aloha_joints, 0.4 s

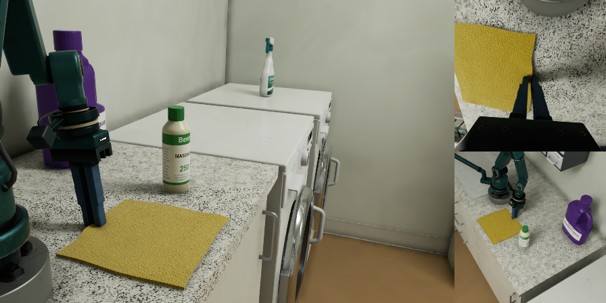R joints -61 17 144 -19 23 33, 145 124 16, 10 -9 -99, -71 69 -13, 8. Camera 66 -468 318, 44 84 -31, 89 -45 4
[-1.073, 0.288, 2.509, -0.340, 0.400, 0.585, 0.10]

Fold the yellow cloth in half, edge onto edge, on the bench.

[-0.788, 0.219, 2.373, 0.083, 0.552, -0.086, 0.06]
